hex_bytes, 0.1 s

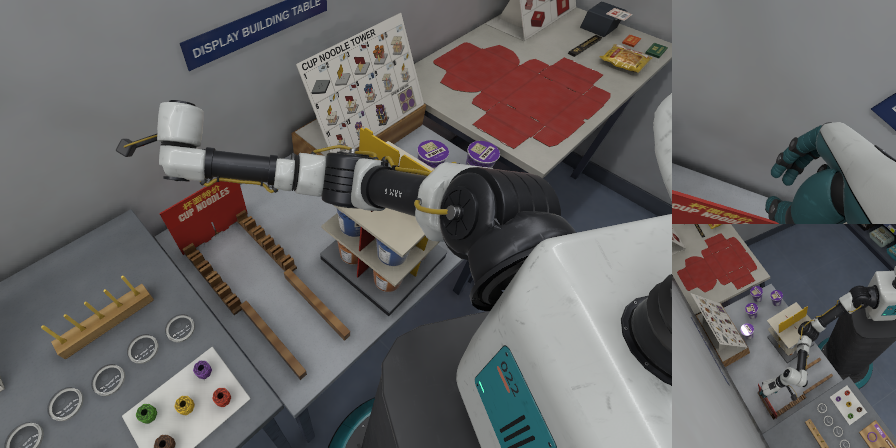R -345 638 671, -4 99 14, -50 -14 85, 18, tips 15 30 124, 24 63 125, 6 64 125, -10 40 66, -21 39 60. Base. Camera 975, 0 80 60, 100 0 0

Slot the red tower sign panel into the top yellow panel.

8167F99067FC828775D04800800800800800800800800800800800800800800800800800800
